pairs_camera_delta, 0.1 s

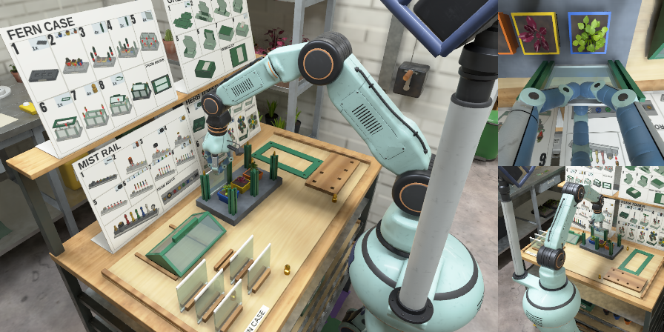R -104 13 1186, -6 80 60, -92 19 -33, 2, tips 0 -9 145, 6 2 145, -10 6 147. Base. Camera 810, 0 -82 -57

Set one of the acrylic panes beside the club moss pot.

position x=+0 y=+0 z=+1 grip=+5 thumb thumb_x=+0 thumb_y=-3 thumb_z=+0 index index_x=+3 index_y=+1 index_z=+0 middle middle_x=-3 middle_y=+1 middle_z=+0 | base forward=+0 left=+0 turn_left=+0.0
